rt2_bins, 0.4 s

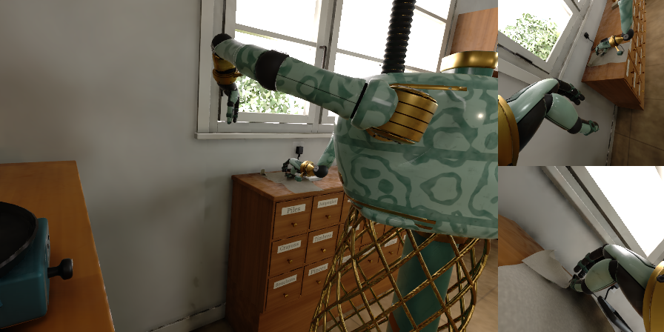R 290 -547 792, 48 -52 -71, 48 -52 71, 13, tips 13 26 104, 18 52 105, 4 50 106. L 432 -104 1035, 0 1 -100, -9 100 1, 46, tips 13 -9 105, 17 -69 105, 3 -69 105. Camera 217 682 1088, 19 -96 -22, -98 -21 7

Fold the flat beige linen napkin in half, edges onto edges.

0 127 129 126 128 128 128 255 128 132 128 128 124 128 128 122 128 128 128 128 128 128 128 108 128 128 128 128 128 128 128 128 128
